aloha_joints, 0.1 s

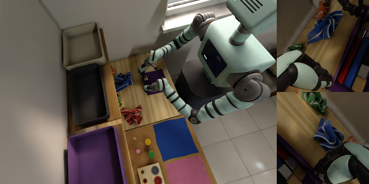R joints 11 26 -16 116 39 -94 57, 448 -225 40, 0 0 -100, 100 -1 0, 0, tips 14 38 102, 18 46 105, 4 42 103. L joints 40 11 -51 94 37 -89 66, 453 -51 40, 0 0 -100, -90 43 0, 0, tips 13 -35 105, 18 -43 106, 5 -40 105. Torso joints 273. Base. Camera 568 332 955, -4 -40 -92, -96 25 -7
[0.694, 0.197, -0.885, 1.649, 0.645, -1.558, 1.157, 0.00, 0.013, -0.035, 0.105, 0.018, -0.043, 0.106, 0.005, -0.040, 0.105, 0.196, 0.455, -0.283, 2.017, 0.675, -1.635, 0.993, 0.00, 0.014, 0.038, 0.102, 0.018, 0.046, 0.105, 0.004, 0.042, 0.103, 0.273, 0.000, 0.000, 0.000]

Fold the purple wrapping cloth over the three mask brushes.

[0.703, 0.217, -0.910, 1.684, 0.665, -1.584, 1.200, 0.00, 0.016, -0.066, 0.088, 0.015, -0.021, 0.094, 0.004, -0.031, 0.100, 0.179, 0.456, -0.278, 2.052, 0.683, -1.659, 1.003, 0.00, 0.016, 0.060, 0.090, 0.016, 0.027, 0.096, 0.004, 0.038, 0.100, 0.273, 0.000, 0.000, 0.000]
